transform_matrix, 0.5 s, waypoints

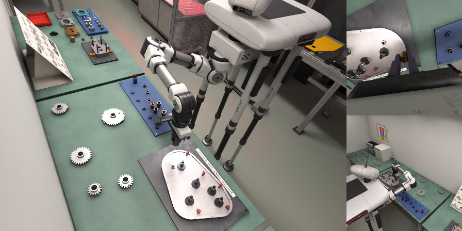R 626 236 101, 0 -2 -100, -11 -99 2, 19. Base. Camera 1008 650 832, -44 -53 -72, -84 53 13
matrix: 0.994 -0.111 -0.001 0.626 -0.111 -0.994 -0.020 0.236 0.002 0.020 -1.000 0.101; gripper: 0.019
base: 0.000 0.000 0.000

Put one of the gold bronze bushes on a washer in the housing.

matrix: 0.993 -0.119 0.003 0.631 -0.119 -0.993 -0.013 0.314 0.004 0.012 -1.000 0.091; gripper: 0.000
